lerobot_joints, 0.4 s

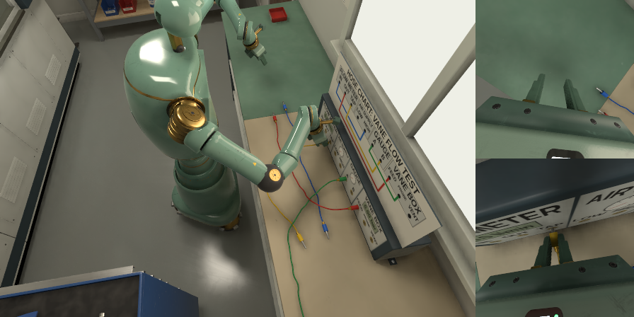R joints 66 37 -68 98 69 -93 85, 589 -188 878, 48 -1 -88, -1 -100 0, 14. L joints 114 64 -113 140 94 -101 135, 411 282 970, 39 18 -91, 42 -91 0, 38. Torso joints 305. Base. Camera 201 -802 1813, 1 54 -84, 99 -14 -8
{"right_j1.pos": 66.3, "right_j2.pos": 36.9, "right_j3.pos": -68.3, "right_j4.pos": 97.5, "right_j5.pos": 69.3, "right_j6.pos": -93.5, "right_j7.pos": 85.2, "right_grip.pos": 13, "left_j1.pos": 113.9, "left_j2.pos": 64.0, "left_j3.pos": -113.3, "left_j4.pos": 140.0, "left_j5.pos": 93.7, "left_j6.pos": -101.2, "left_j7.pos": 135.0, "left_grip.pos": 35, "t1.pos": 304.5, "forward.pos": 0.0, "left.pos": 0.0, "turn_left.pos": 0.0}

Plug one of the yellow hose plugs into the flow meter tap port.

{"right_j1.pos": 66.9, "right_j2.pos": 35.1, "right_j3.pos": -67.9, "right_j4.pos": 93.4, "right_j5.pos": 68.0, "right_j6.pos": -91.2, "right_j7.pos": 82.3, "right_grip.pos": 0, "left_j1.pos": 113.7, "left_j2.pos": 63.8, "left_j3.pos": -113.2, "left_j4.pos": 139.5, "left_j5.pos": 93.6, "left_j6.pos": -100.9, "left_j7.pos": 134.5, "left_grip.pos": 35, "t1.pos": 304.3, "forward.pos": 0.0, "left.pos": 0.0, "turn_left.pos": 0.0}
